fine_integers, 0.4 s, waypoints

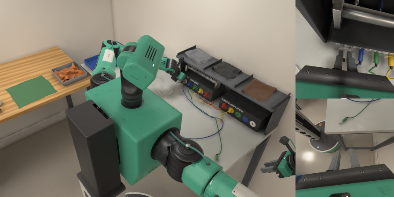R 444 -391 984, -10 59 -80, 99 15 -1, 26. L 719 352 891, 60 -1 -80, 0 -100 1, 12. Base. Camera -343 -571 1891, 49 59 -64, 77 -64 0
44369,-39117,98433,-16971,-19647,-5468,2559,71858,35235,89088,29728,50,9959,1223,0,0,0

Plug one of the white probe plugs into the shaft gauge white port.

44329,-39124,98455,-16966,-19648,-5478,2559,71869,35255,89076,29705,83,9843,3064,-27,-1,5
